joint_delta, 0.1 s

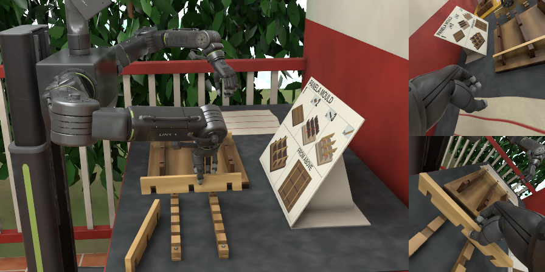R joints 114 74 -120 104 131 -72 -81, 417 -296 873, 0 0 -100, -18 98 0, 7, tips 13 29 104, 17 49 106, 4 48 105, -11 46 102, -24 44 91. L joints 116 74 -108 114 107 -58 -14, 472 256 952, 0 1 -100, -63 77 0, 28, tips 12 -19 105, 18 -59 106, 3 -60 105, -10 -60 102, -23 -61 92. Torso joints 602. Base. Camera 480 -1431 1392, -4 94 -34, 100 4 -1

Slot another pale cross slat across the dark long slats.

R507500508500503489509493t501516494i500489496m500497499r500498499l500499500 L500500500500500500500499t500500500i500500500m500500500r500500500l500500500 B500500500
